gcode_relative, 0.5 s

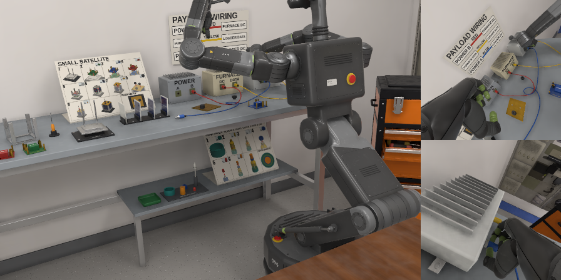R 669 -149 841, 29 2 -96, 1 -100 -2, 4, tips 17 33 107, 19 58 108, 7 46 63, -11 43 55, -22 42 50. L 449 313 1138, 0 0 -100, -92 40 0, 18, tips 17 -24 107, 17 -70 108, 6 -43 74, -10 -40 66, -22 -39 60. Base. Camera -1292 1210 1341, 84 -43 -33, -47 -88 -4

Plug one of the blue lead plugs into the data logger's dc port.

T1 G91 G1 X2.0 Y0.4 Z-0.2 A0.0 B0.0 C0.0 S0.0
T2 G91 G1 X0.4 Y0.0 Z-0.2 A0.0 B0.0 C0.0 S18.2
